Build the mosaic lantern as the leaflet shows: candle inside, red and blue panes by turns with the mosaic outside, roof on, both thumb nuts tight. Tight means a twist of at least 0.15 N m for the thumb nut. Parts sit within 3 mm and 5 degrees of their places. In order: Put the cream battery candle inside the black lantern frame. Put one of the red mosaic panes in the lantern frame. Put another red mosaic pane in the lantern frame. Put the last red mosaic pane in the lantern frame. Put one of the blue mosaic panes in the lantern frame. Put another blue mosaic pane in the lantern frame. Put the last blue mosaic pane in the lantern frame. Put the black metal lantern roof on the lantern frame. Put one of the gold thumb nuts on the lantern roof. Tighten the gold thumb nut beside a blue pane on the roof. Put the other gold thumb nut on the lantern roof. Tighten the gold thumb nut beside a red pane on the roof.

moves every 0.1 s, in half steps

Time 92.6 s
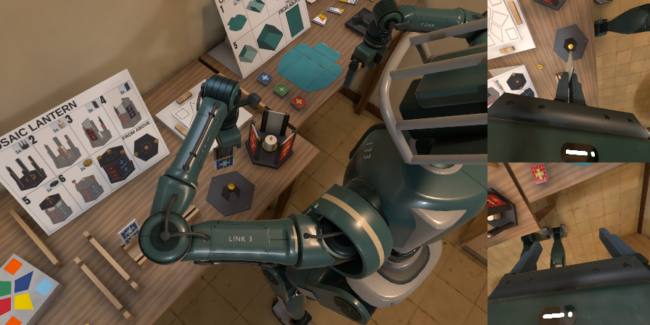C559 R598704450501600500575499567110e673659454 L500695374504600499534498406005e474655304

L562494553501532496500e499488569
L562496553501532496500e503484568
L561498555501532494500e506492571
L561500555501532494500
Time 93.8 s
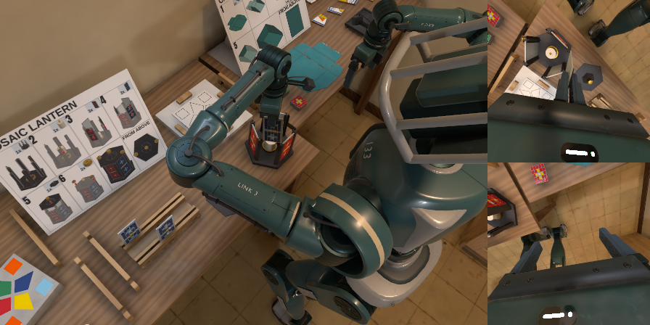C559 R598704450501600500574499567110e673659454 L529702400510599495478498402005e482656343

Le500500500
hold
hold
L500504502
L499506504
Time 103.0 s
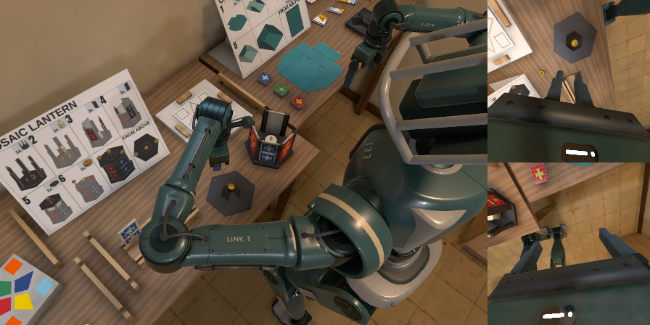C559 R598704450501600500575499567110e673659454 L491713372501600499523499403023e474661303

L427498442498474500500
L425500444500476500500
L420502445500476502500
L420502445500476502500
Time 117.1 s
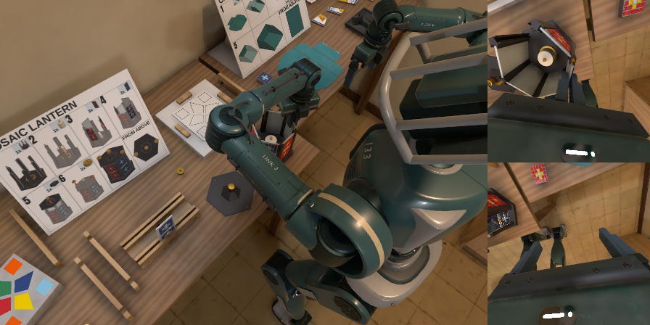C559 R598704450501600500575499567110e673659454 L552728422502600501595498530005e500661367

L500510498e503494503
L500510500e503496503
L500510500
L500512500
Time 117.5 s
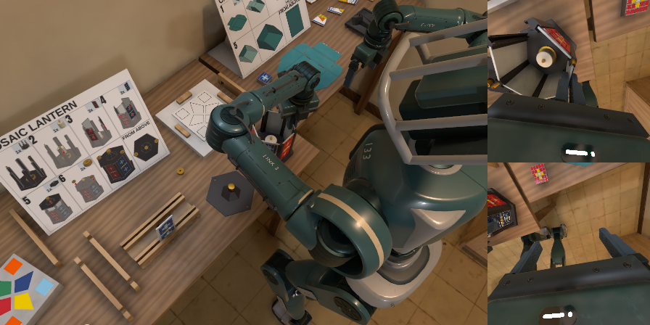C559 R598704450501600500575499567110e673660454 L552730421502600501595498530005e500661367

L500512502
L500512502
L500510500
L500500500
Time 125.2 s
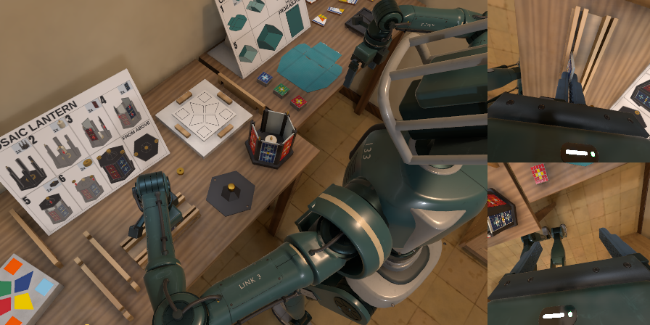C559 R598704450501600500575499567110e673659454 L460734343499600501426498567005e484664271

L500484500
L502466500
L502444500500502500500
L502428498500504500500
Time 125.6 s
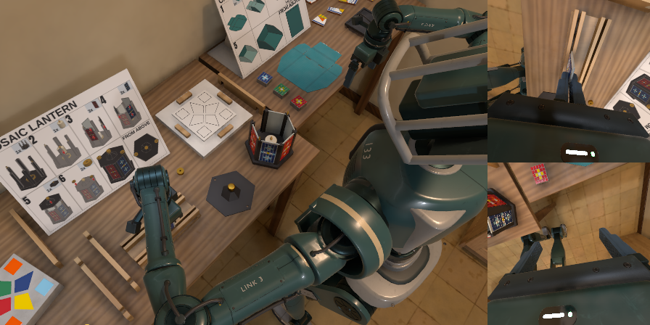C559 R598704450501600500575499567110e673659454 L460725343499600501427498568005e484664270

Re500500498 L503418497500512500500e506482493
L502416498500520500500
L503426505500528500500
L506444512498532500500
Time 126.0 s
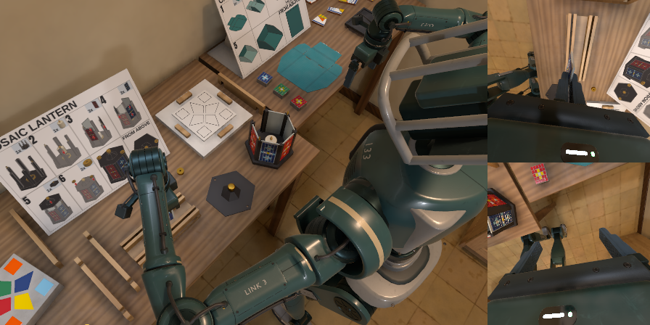C559 R598704450501600500575499567110e673659454 L461708343499600502440498580005e485660269

L513464523500534500500
L522482532500534500500
L523488534500534502500
L523488536500534502500
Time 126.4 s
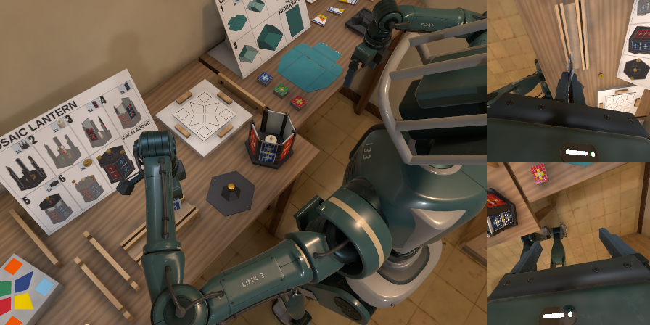C559 R598704450501600500575499567110e673659454 L467703350498600502463498593005e482658274

L523488536500534500500
L523488536500534500500
L525488536500534500500
L525486534500534500500
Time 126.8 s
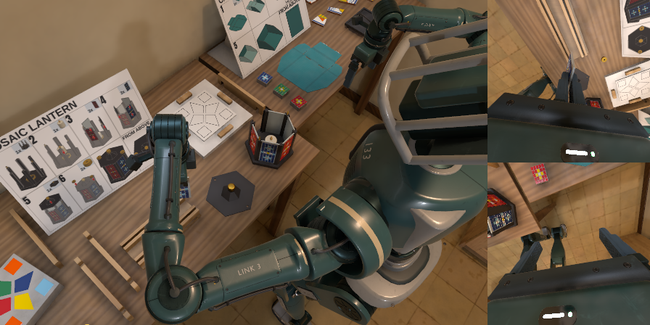C559 R598704450501600500575499567110e673659454 L473701358499600502488498599005e480656281

L525486536500536500500e491480531
L523486536500536500500
L523484536500534500500
L525486536500534500500
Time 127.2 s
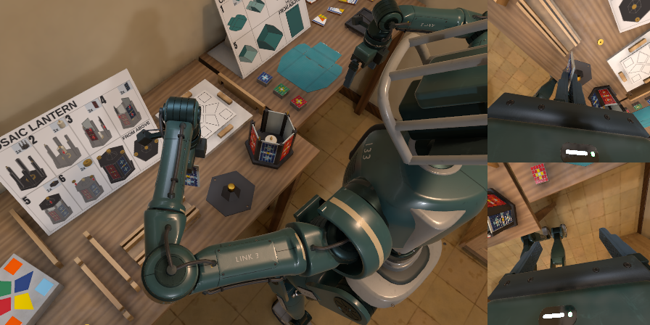C559 R598704450501600500575499567110e673659454 L479697366499600502516498599005e478652288

L523486534502534500500
L522484532502534500500
L523490532500534500500
L523496534500534500500
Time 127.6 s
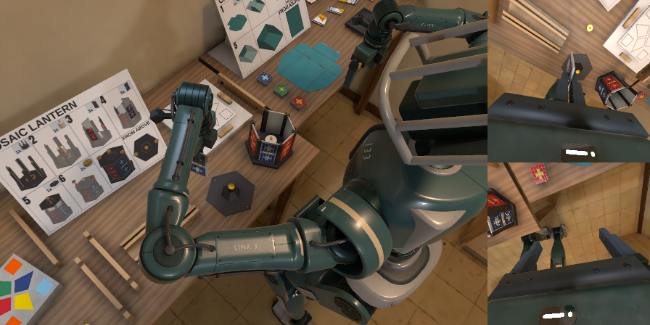C559 R598704450501600500575499567110e673659454 L484695372499600502538498592005e476650295

L525498534502534502500
L525498534502534502500
L527500537502534500500
L527500537502534500500e500488537
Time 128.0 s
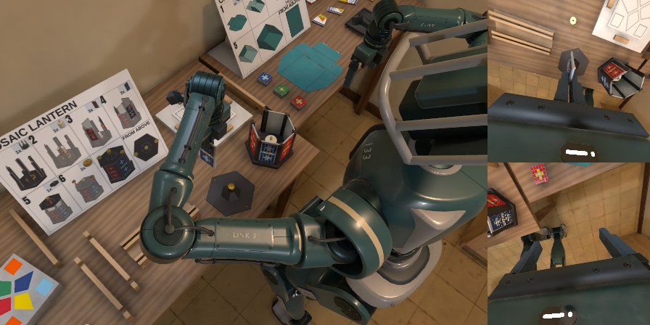C559 R598704450501600500575499567110e673659454 L491695380499600504564498577005e476649303

L525500536502536502500
L525500536502536502500
L525502536500534500500
L523500536502534500500
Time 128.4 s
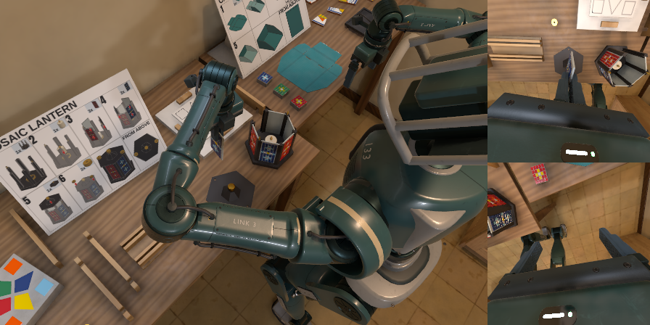C559 R598704450501600500575499567110e673659454 L497695388499600504582498557005e476647312

L523500536502534500500
L525500536502534500500
L525500536502534500500
L524500538502534500500
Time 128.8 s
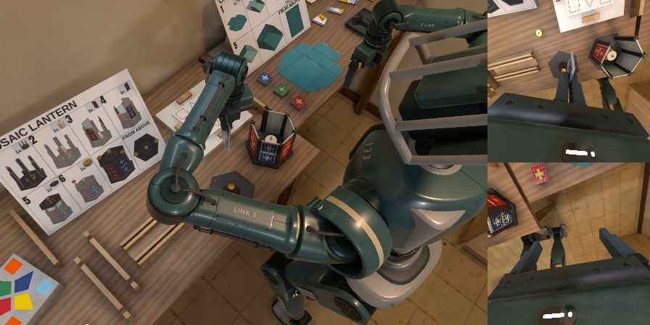C559 R598704450501600500575499567110e673659454 L502695395500600506594498533005e477647320

L524500538502534500500
L525500536502534500500e508494537
L525496534502534500500
L527494535502534500500
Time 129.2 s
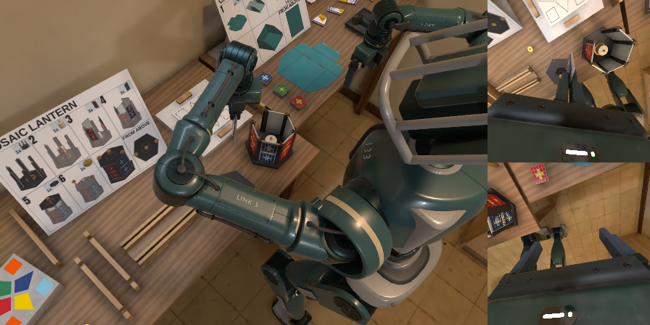C559 R598704450501600500575499567110e673659454 L508695402502600507600498506005e478646328

L527498535502534500500
L525498534504534501500
L525498534502534500500
L527500535502534500500
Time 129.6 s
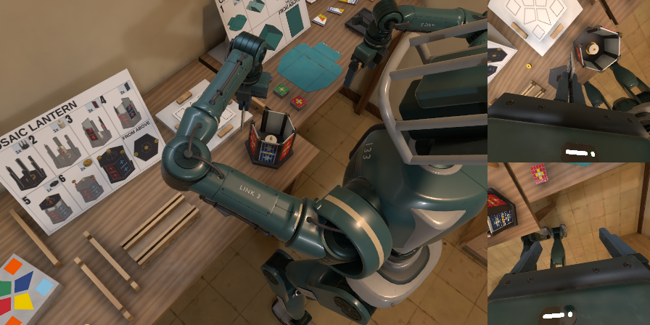C559 R598704450501600500575499567110e673659454 L514694409503600507598498480005e481647337

L527500535502534498500
L525500534502536498500
L525500534502536500500e517498535
L527500535502534500500e519498535
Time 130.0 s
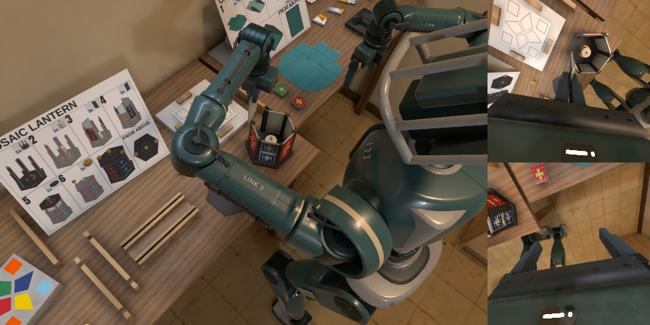C559 R598704450501600500575499567110e673659454 L519695416506600507590498457005e484648344

L527500535502534498500e519502535
L527506535502532498500
L522516530502528500500
L516528522500520500500
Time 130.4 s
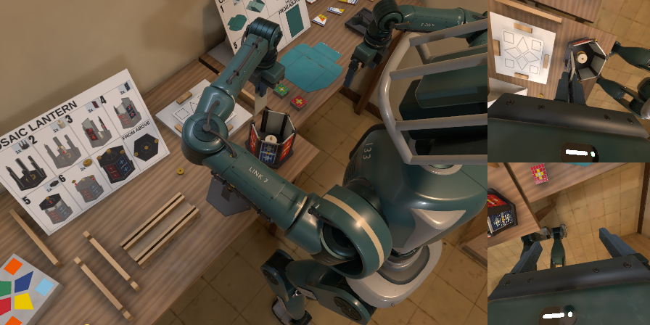C559 R598704450501600500575499567110e673659454 L524697423508599507576498435005e488649352

L510532510500510500500
L505530503
L502516500
hold
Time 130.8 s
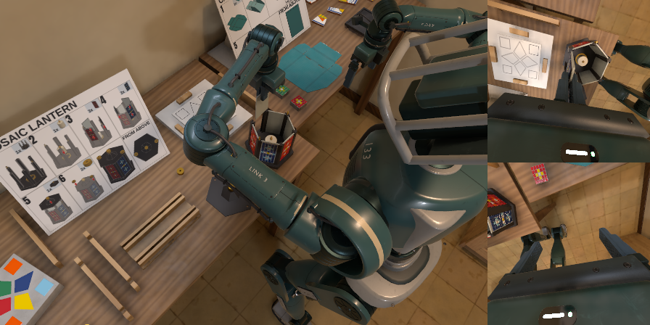C559 R598704450501600500574499567110e673659454 L525702424508599506574498433005e489652354

hold
L496504499
L492508500
L494506501500502498500
hold
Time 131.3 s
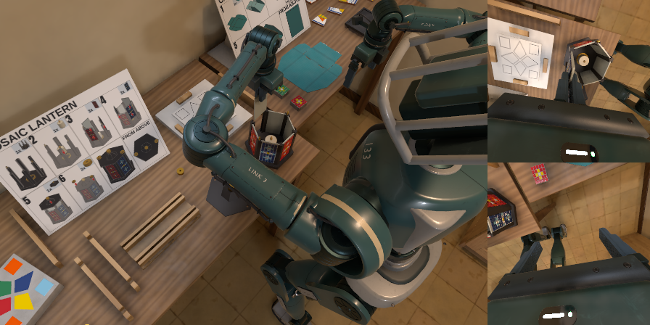C559 R598704450501600500574499567110e673659454 L524703424509599506574498432005e489653353

L500498500500500500500
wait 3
L500500500
L500502500
L500506500
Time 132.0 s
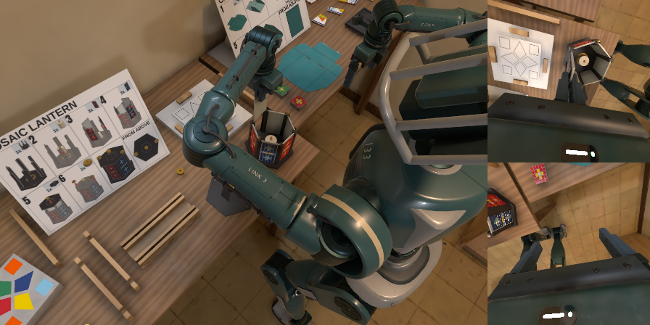C559 R598704450501600500575499567110e673659454 L524704424509599506574498432005e489653353

L498506500
L497504497
L497502495
L497500495
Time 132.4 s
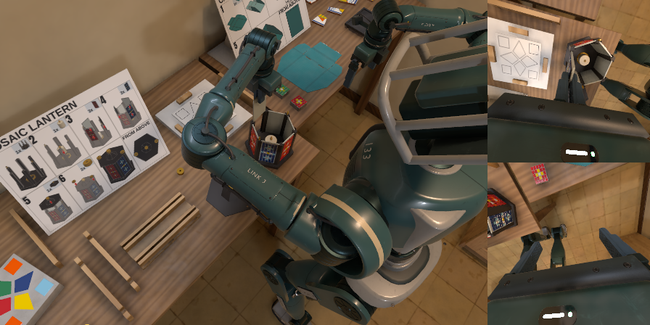C559 R598704450501600500575499567110e673659454 L524704423509599507574498432005e488654353

L500502498498500502500
L502506502495500505500
L503508505492500506500
L503506505492500506500
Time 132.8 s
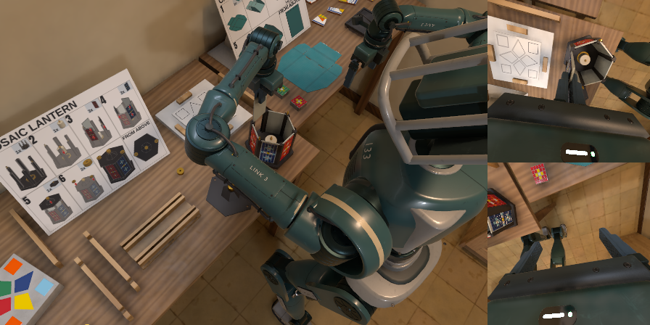C559 R598704450501600500575499567110e673659454 L524706424506600503574498432005e490654355

L503506505494500507500
L503506505494500507500
L505506503495500505500
L503508503497500503500
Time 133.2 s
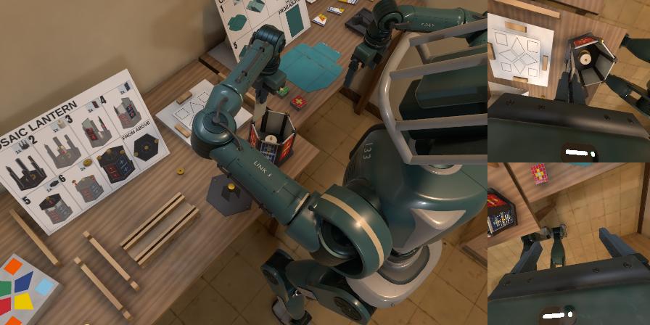C559 R598704450501600500575499567110e673659454 L525707425502600499574498433005e493653358

L502508502
L502510500
L500510500
L500510500
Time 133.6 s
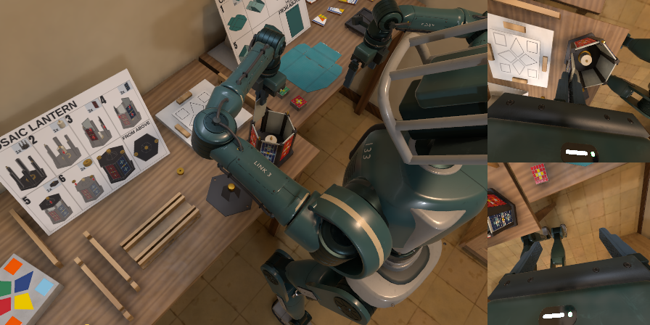C559 R598704450501600500574499567110e673659454 L525709425501600499574498433005e493654359

L500510498
L500512498
L500512500
L500510500
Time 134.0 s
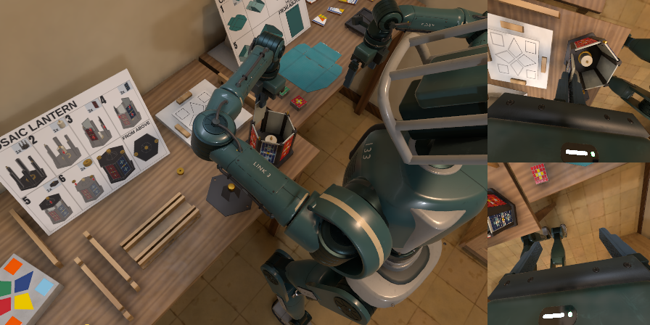C559 R598704450501600500574499567110e673659454 L525712425501600499574498433005e493656359

L500510500e500500500
L500510500e500500500
L500510502e502502502
L500512502
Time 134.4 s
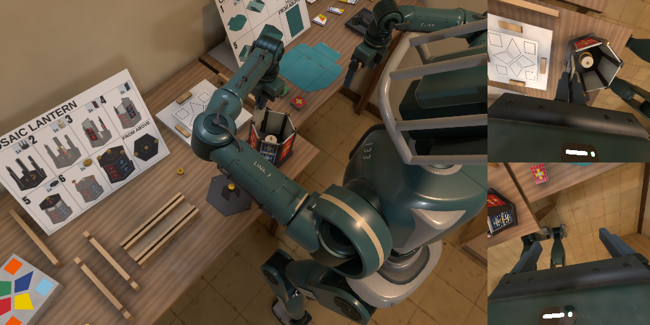C559 R598704450501600500575499567110e673659454 L525714425501600499574498433005e493656359

L500512502
L500512500
L500512500
L500510498
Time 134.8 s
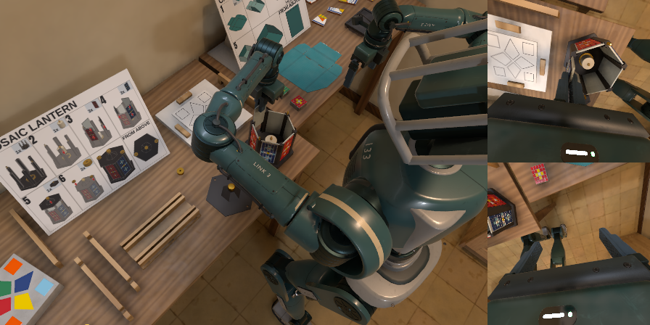C559 R598704450501600500575499567110e673659454 L525717425501600499574498433005e493658359

L500510498
L498510500
L498510500
L500510500
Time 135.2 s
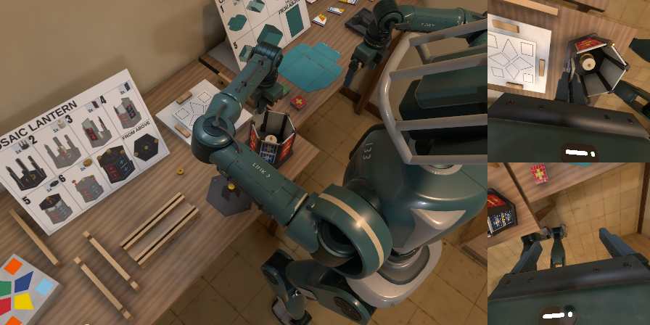C559 R598704450501600500575499567110e673659454 L525719425501600499574498433005e492659359

L500510500
L498510502
L498512502
L498512502
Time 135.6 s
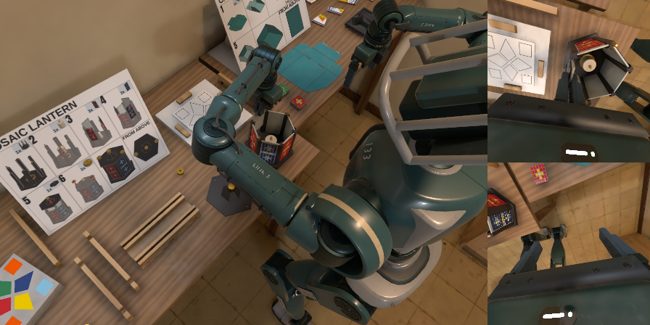C559 R598704450501600500575499567110e673659454 L525722425502600499574498433005e492660359

L498510502
L498510502
L498510502
L498510502
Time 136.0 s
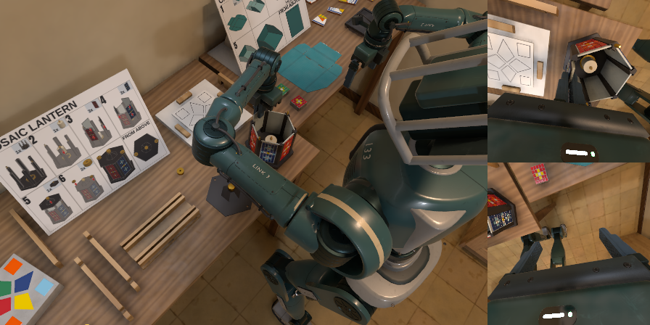C559 R598704450501600500575499567110e673659454 L525724425502600499574498433005e492662359

L498510502
L499512504
L499512504
L498512502
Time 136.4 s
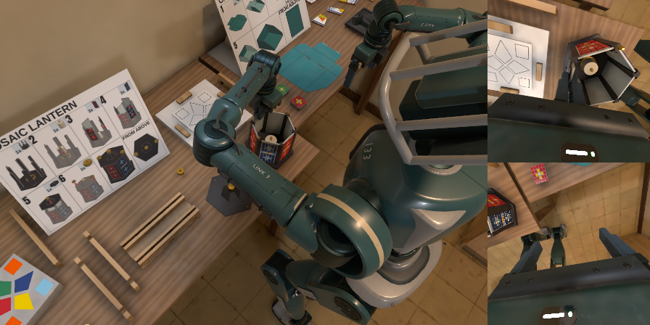C559 R598704450501600500575499567110e673659454 L525727425502600499574498433005e493663360

L498510500
L498510500
L500512500
L500512500
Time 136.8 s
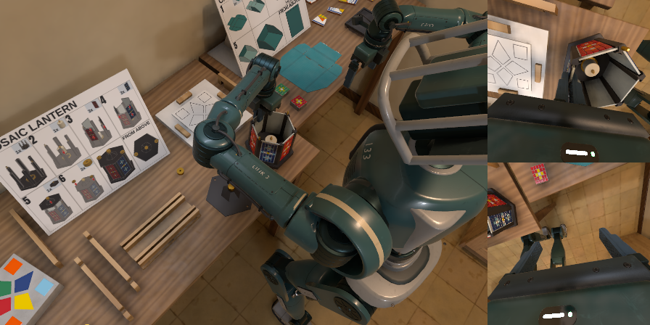C559 R598704450501600500575499567110e673659454 L525729425501600499574498433005e493664360

L500510500
L500510500
L500512500
L500512500e502500502
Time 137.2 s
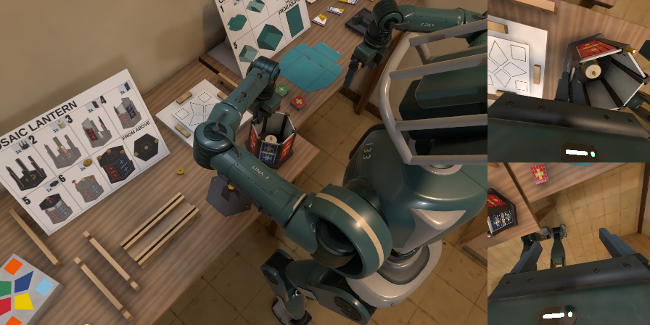C559 R598704450501600500575499567110e673659454 L525732425501600499574498433005e493666360

L500510500e502496502
hold
L500500500
hold
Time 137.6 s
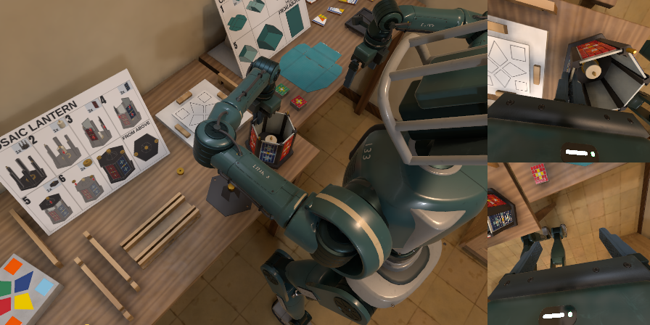C559 R598704450501600500575499567110e673660454 L525732425501600499574498433005e493665360

hold
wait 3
L500500500500500500515
hold
hold
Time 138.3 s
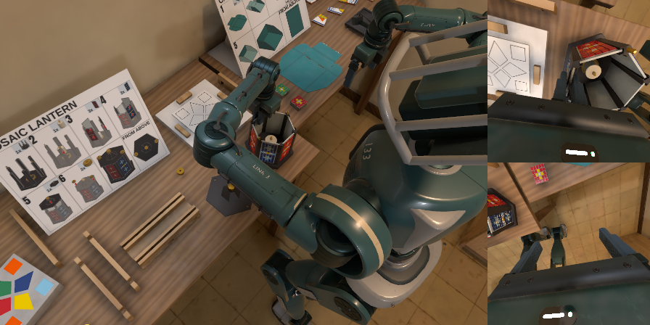C559 R598704450501600500575499567110e673660454 L525732425501600499574498433014e493665360

hold
hold
hold
L500484498
L500464498
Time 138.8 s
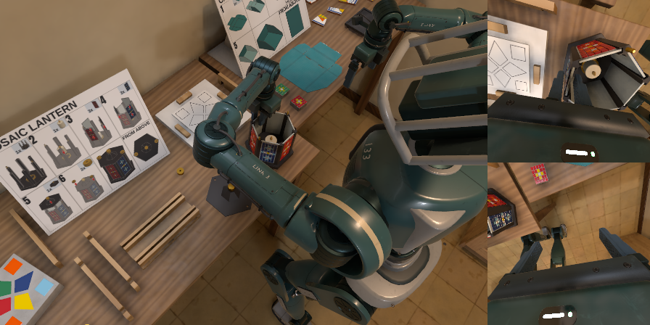C559 R598704450501600500575499567110e673660454 L525731425501600499574498433020e493664360

L501442496500500500503
L501430494500498500504
L497436485500488500500
L491454475500480500500
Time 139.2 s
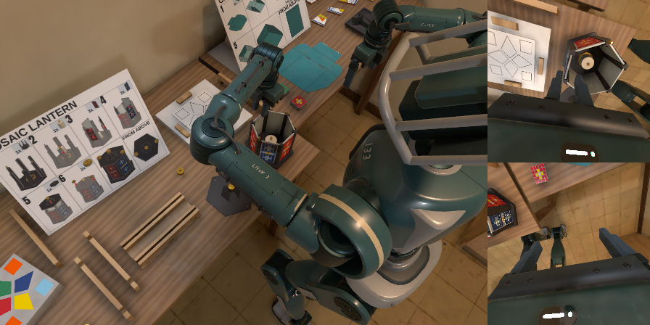C559 R598704450501600500575499567110e673660454 L525717423501600499576499435024e491658358

L487476468500472500500
L486494462498466500504
L483502459498464500500e477492464
L481502457500464500500e476492460
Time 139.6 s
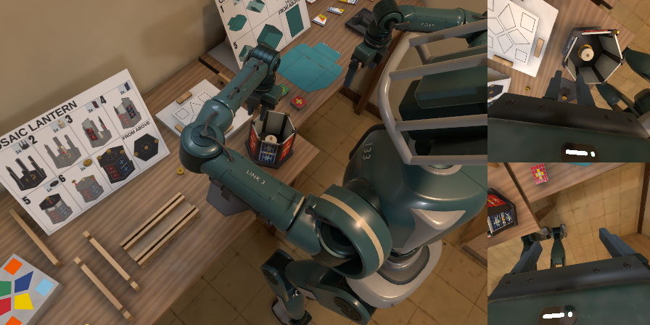C559 R598704450501600500575499567110e673659454 L522714416501600499590498456028e486656351

L481502457500464500500e477496458
L481500457500462500504e479496458
L483500459500464500500e482494461
L485502460498464500500
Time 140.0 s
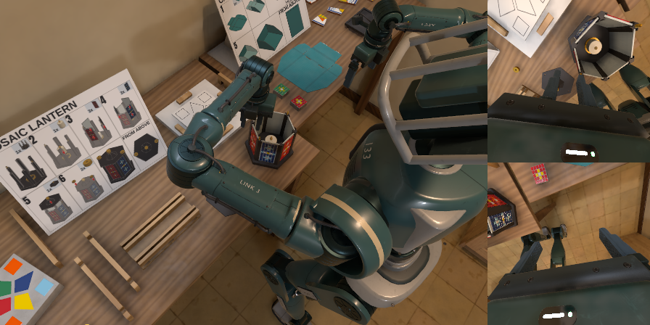C559 R598704450501600500575499567110e673659454 L519714407501600500598499483032e481654341

L485502458498464500500
L484500455500464500504
L484500455500464500500
L484500455500464500500
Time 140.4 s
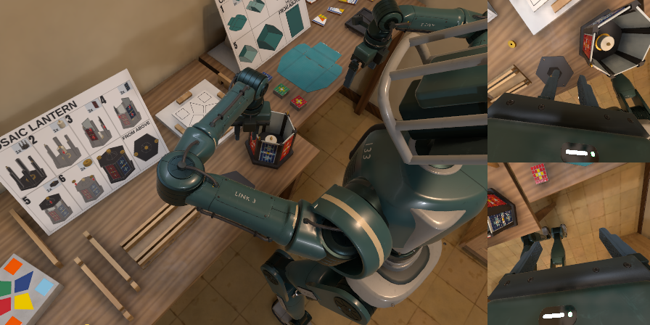C559 R598704450501600500575499567110e673659454 L515714398501600501599498511036e478654332

L484498455500464500500
L482498455498464498504
L483500457498464498500
L485500460500464500503e497494460
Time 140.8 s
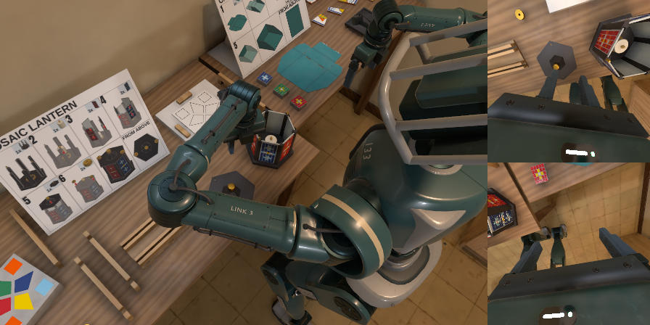C559 R598704450501600500575499567110e673659454 L511714389502600501592498538040e475655321

L487502460500464502500
L487504460500464500500
L486512462500466500500
L489524469498470500500
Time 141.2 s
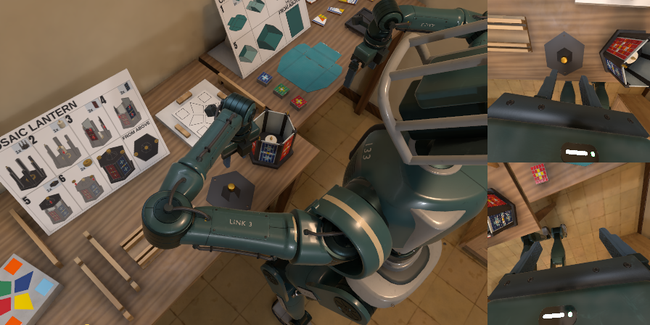C559 R598704450501600500575499567110e673659454 L508716381501600502578498562043e474655311

L494548480498478500500
L499570494500486500500
L504582501500488500500e497530512
L504586501500488500500e498528516
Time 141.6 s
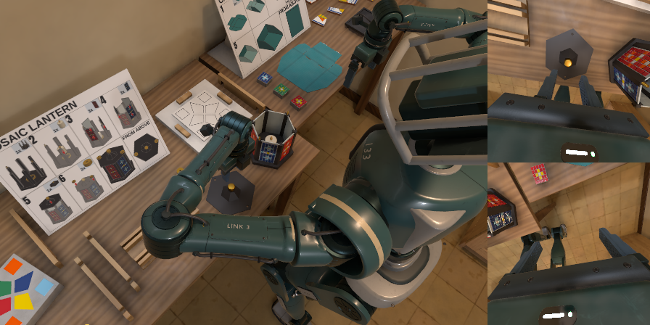C559 R598704450501600500575499567110e673659454 L507727378501600501570498572043e474661311

L502568500500492500500e498530510
L498546500500496500500e499520504
L498524500e501510504
hold
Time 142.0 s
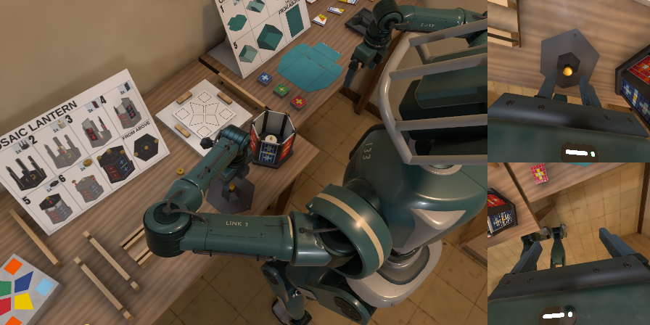C559 R598704450501600500574499567110e673659454 L507741379501600501566499575043e474665313

hold
hold
L500504500
L498510498500498500495
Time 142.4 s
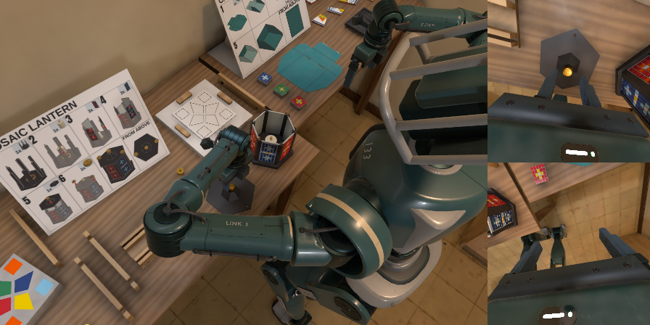C559 R598704450501600500575499567110e673659454 L507742379501600501566498575043e474666313

L501520496
L503528497500500500495
L500530498
L500528498
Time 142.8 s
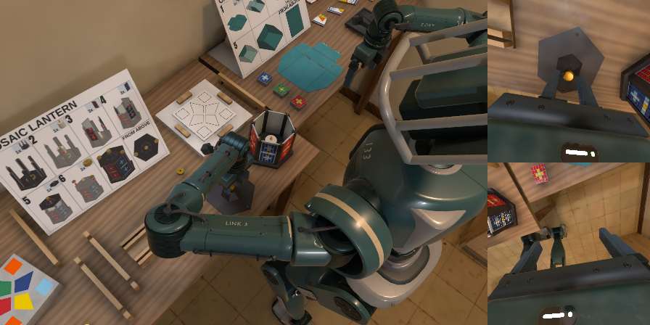C559 R598704450501600500575499567110e673659454 L507747378501600501566499576035e474668313

L500520498
L498512500
L498506500
hold
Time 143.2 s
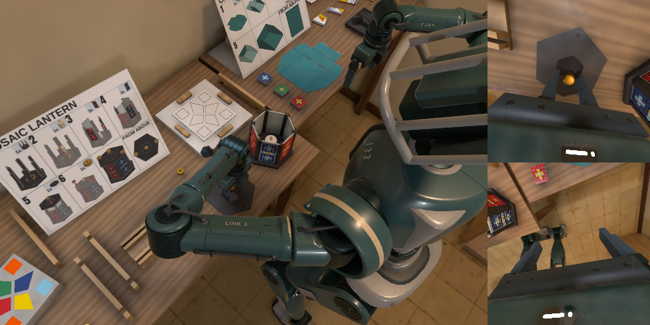C559 R598704450501600500575499567110e673659454 L507750378501600501565498576035e474670313

hold
L500500500502500500465
hold
hold
hold
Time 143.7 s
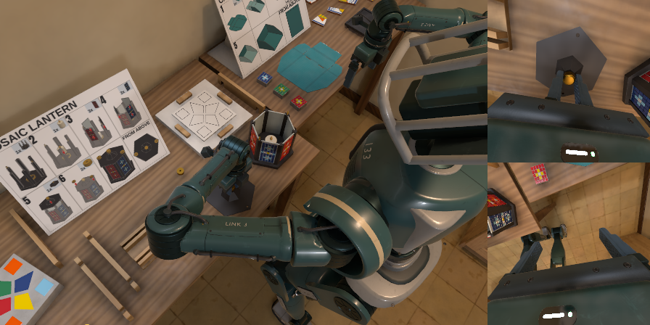C559 R598704450501600500575499567110e673659454 L507750378501600502566498576022e474670313

hold
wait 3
L500488498
L498474498
L498452500
